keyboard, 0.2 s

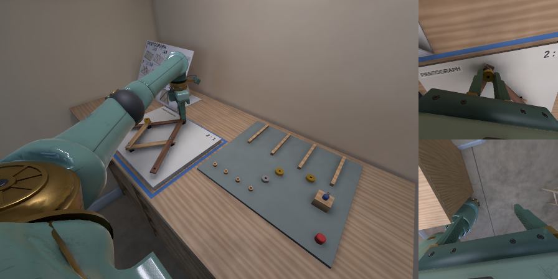R 536 212 -201, 0 100 0, 73 0 -69, 110. L -119 395 655, 0 100 0, 40 0 -92, 23. Base. Camera 1309, 0 63 77, 100 0 0

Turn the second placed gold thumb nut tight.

L> e23 x5
